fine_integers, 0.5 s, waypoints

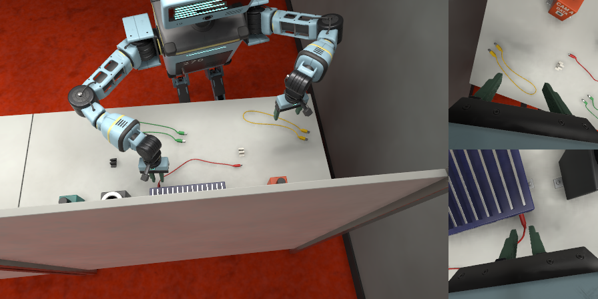R 566 -336 81, 26 -6 -96, -27 -96 -1, 24. L 509 232 241, 3 0 -100, 0 -100 0, 84. Base. Camera 1028 -226 1341, -37 14 -92, 30 95 3
56635,-33614,8094,30551,-4240,4200,2448,50871,23238,24066,-31379,-18,-436,8399,0,0,0

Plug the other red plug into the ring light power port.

56165,-29080,9778,27252,-12869,3660,2448,50104,27286,16399,-31378,-35,-1649,5154,10,0,0
